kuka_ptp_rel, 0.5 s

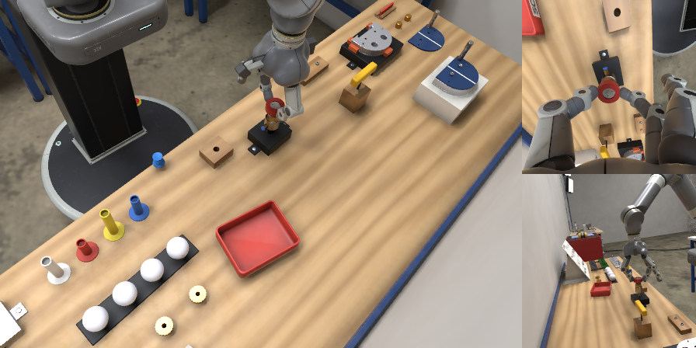R joints 15 25 44 108 -39 64 -147, 529 178 129, 0 0 -100, -98 21 0, 35, tips 0 -30 175, 30 95 176, 0 27 178, -30 95 176. Torso joints 679. Camera 904 -278 809, -33 40 -86, 66 75 9

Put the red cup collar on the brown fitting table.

PTP_REL {A1 -3.15, A2 2.42, A3 -2.35, A4 -7.31, A5 -1.60, A6 5.15, A7 4.16}
GRIP(19.7)
